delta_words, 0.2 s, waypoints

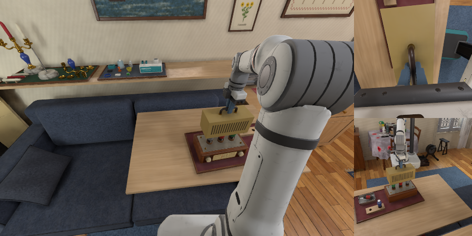R 250 420 537, -1 100 0, 19 0 -98, 11. Base. Head 0 41. Camera 745, 0 66 75, 100 0 0

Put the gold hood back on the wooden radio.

R right 5 down 47 away 1 tipaway 0 close 11 B500500500
